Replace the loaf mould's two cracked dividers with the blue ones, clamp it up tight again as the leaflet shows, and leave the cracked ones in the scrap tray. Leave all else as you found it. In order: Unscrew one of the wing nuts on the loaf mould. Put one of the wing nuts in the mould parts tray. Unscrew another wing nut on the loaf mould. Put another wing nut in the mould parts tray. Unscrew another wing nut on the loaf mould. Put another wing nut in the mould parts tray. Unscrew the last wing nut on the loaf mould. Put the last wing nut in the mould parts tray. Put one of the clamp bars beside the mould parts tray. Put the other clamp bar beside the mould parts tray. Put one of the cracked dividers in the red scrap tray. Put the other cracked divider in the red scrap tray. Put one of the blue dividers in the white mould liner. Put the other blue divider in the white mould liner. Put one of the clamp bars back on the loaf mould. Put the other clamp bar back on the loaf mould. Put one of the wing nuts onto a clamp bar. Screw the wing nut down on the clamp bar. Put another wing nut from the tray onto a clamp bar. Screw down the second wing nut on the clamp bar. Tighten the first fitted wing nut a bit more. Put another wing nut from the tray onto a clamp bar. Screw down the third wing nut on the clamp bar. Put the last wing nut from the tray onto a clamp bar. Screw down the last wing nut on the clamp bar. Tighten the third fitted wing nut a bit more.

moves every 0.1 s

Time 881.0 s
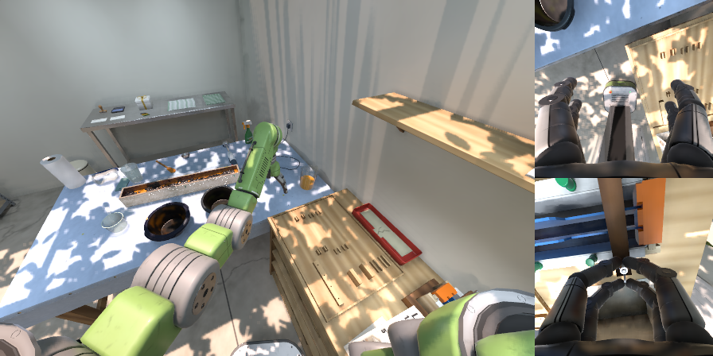C543 R663676234500600500528500404000t519491646i518506645m482509645r482494645e586618240 L496638380499600499600501505126t518574647i518426647m482426647r482574647e472601311

R499499499500530500500r500509496
R499498499500538500500t500507497i500492496m500490496r500507497
R499498499500543499500m500491496r500506497
R499499498500546499500t500506497i500494497m500492497r500505498
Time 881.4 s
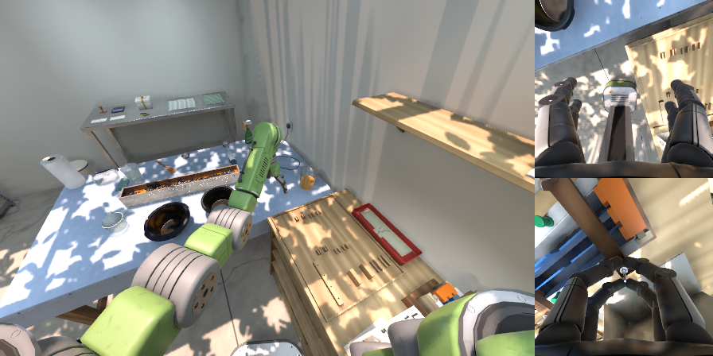C543 R663676234500600500477500403000t519491646i518506645m482509645r482495645e586620240 L496638380499600499600501505126t518574647i518426647m482426647r482574647e472601311

R499499498500547500500t500505497m500493497
R499499499500548500500t500505498i500495498r500504498
R499499499500548500500t500507497i500494497m500492497r500506497
R499498498500549500500t500508496i500492496m500490496r500508496
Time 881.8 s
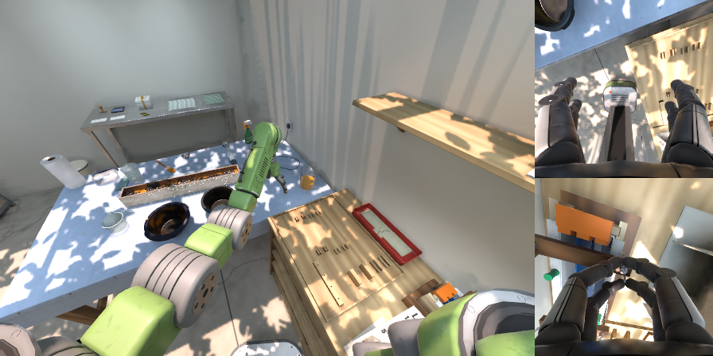C543 R663676233500600500420500440000t519491646i518506645m482509645r482494645e587623240 L496638380499600499600501505126t518574647i518426647m482426647r482574647e472601311

R499498498500549500500i500491496
R499498498500548500500
R498498499500548500500r500509496
R498498498500548500500
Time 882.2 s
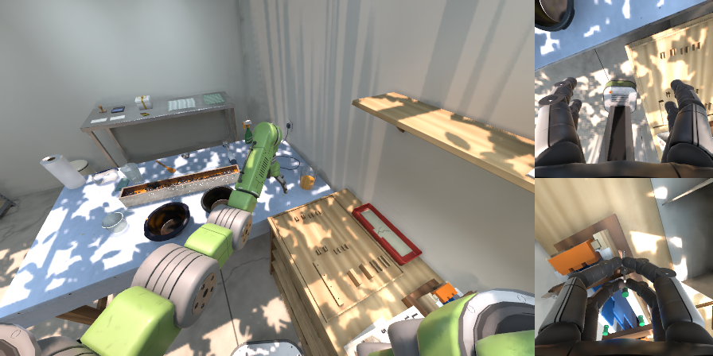C543 R663676233500600500400500505000t519491646i518505645m482509645r482494645e587625240 L496639380499600499600501505126t518574647i518426647m482426647r482574647e472601311

R499498498500548500500
R499498498500547500500
R498498498500546500500
R498498498500541500500
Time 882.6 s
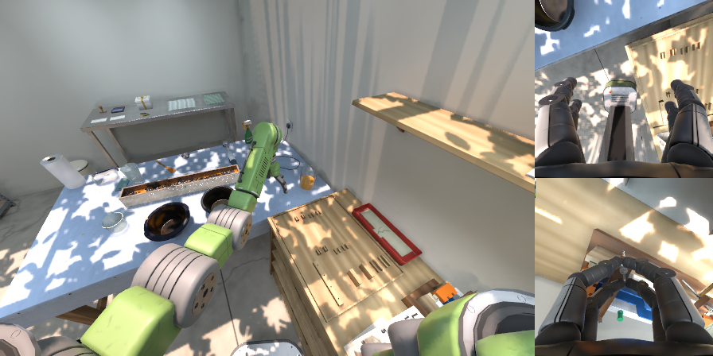C543 R663676233500600500426500567000t519491646i518505645m482509645r482494645e588628239 L496639380499600499600501505126t518574647i518426647m482426647r482574647e472601311

R498498499500535500500
R498498499500528500500
R498498498500521500500
R498498498500512500500
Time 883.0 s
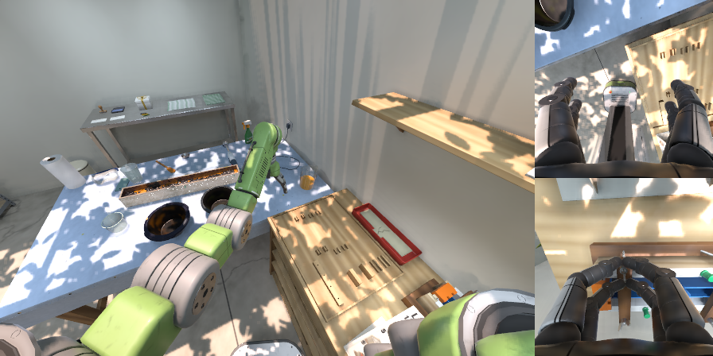C543 R663676233500600500460500592000t519491646i518505645m482509646r482495645e588629239 L496638380499600499600501505126t518574647i518426647m482426647r482574647e472601311

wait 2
Rt499507497i500493497m500490496r500506497
Rt500503499i500497499m500496499r500503499
Rt500499500i500501500m500501500r500499500
Rm500501500r500499500
